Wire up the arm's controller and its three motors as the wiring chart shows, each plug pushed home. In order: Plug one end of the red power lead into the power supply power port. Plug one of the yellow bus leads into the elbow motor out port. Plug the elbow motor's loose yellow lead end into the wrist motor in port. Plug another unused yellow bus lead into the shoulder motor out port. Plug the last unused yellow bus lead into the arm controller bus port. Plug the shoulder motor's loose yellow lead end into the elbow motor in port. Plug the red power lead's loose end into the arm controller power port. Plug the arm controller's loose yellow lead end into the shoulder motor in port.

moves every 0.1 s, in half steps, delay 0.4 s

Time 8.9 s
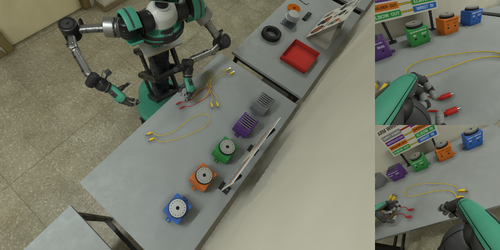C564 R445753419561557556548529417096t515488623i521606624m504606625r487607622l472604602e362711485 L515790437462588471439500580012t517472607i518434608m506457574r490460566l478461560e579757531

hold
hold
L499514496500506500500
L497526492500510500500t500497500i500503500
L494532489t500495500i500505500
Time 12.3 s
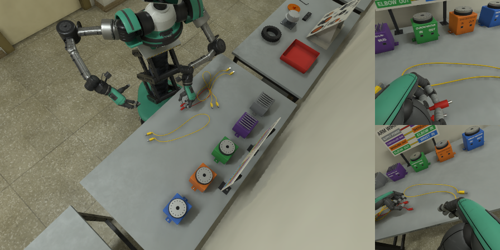C564 R446754416560557557550529418096t515488623i521606624m504606625r487607622l472604602e361712481 L517786422459586469426487566002t518466606i519443608m506455564r490459558l478459552e571758520

R501498502
hold
hold
L525498481504488505500
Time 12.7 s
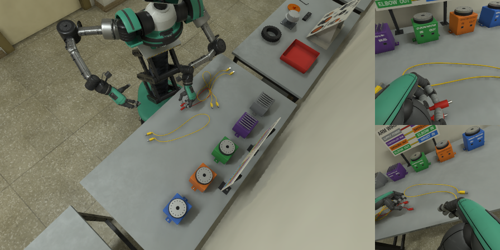C564 R446754416560557557550529418096t515488623i521606624m504606625r487607622l472604602e361712481 L517786422459586469425487565002t518466606i519443608m506455564r490459558l478459552e571758520

L552496460507478510500
L576494442510472513500
L586494434508472514500e494478469
L593484437507472512500t500496498r499499500e497472467
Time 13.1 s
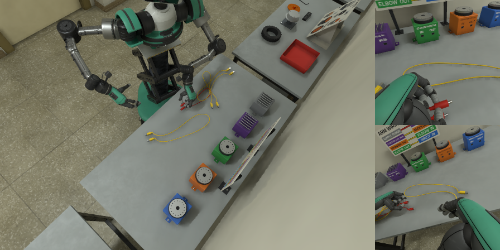C564 R446753416560557557550529418096t515488623i521606624m504606625r487607622l472604602e361712481 L517786422458586469425487566002t518466606i519443608m506455564r490459558l478459552e571758520

L593474447507472512500t500495497i501506497r499499499e500470470
L586452471507470512500t500494497m500500499e508470481
L579430498505470514500t500495498l500499499
L562414528504472515500t500495498r500499499
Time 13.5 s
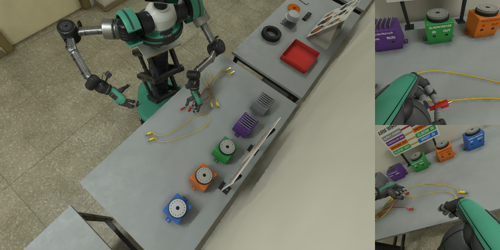C564 R446753416560557557550529418096t515488623i521606624m504606625r487607622l472604602e361712481 L530785412457584467417478551002t518466606i519443608m506455564r490459558l478459552e569755516

L546410550504472515500
L534410564504472515500
L534414570504472515500t500494497i501507496
L536424576504472515500t501493497i502508496e534486532
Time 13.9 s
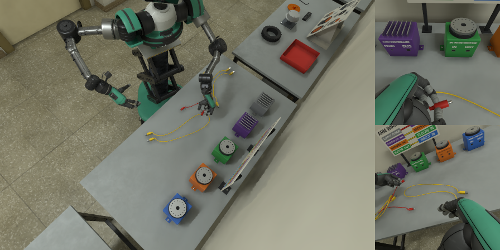C564 R446753416560557557550529418096t515488623i521606624m504606625r487607622l472604602e361711481 L548777405456582462411468532002t517466606i519443608m506455564r490458557l478459552e571749511

L542432581504472515500t501492496i502509495
L551442587502472516500e543484553
L558454589502472516500e555470571
L563466593502472516500e563454593
